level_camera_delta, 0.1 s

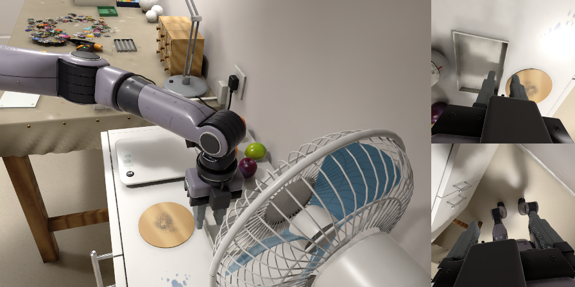R -267 337 130, 0 100 0, -44 0 -90, 94. L 42 501 402, 0 100 0, -95 0 -32, 30. Camera 1351, 7 61 79, 99 -11 0

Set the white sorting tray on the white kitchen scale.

R500500500 L501509500500500500495
